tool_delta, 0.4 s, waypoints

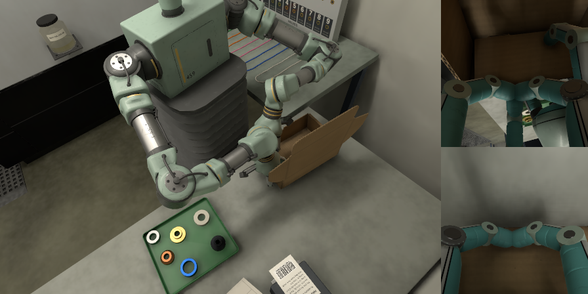R 83 848 480, 15 99 7, 4 -8 100, 8, tips 0 -9 131, 5 0 131, -19 12 134. L 55 783 534, -24 90 -35, 84 1 -55, 0, tips 0 6 132, 5 -3 132, -5 -3 132. Base. Camera 869, -9 80 59, 99 12 0

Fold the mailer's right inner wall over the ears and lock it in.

R500500501500500500492t500510494i484493489m510492493 L510502512500501499524t500481483i475515471m526515470 B500500500
